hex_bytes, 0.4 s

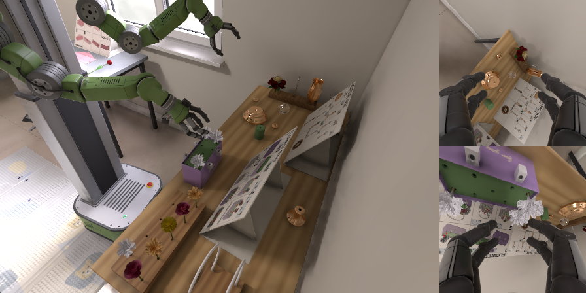R -56 588 701, 72 69 -2, 3 0 100, 52, tips 18 -34 147, 18 34 147, -18 34 147, -18 -34 147. L 49 440 1164, 64 74 18, 71 -67 21, 95, tips 18 56 147, 18 -55 147, -18 -55 147, -18 55 147. Base. Camera 1535, 1 70 71, 100 -2 0

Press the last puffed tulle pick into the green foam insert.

9A03FF7009F17EE9D29428008008008008008008008008008008008008008008008008008003E2800800800800800800800800800800800800800800800
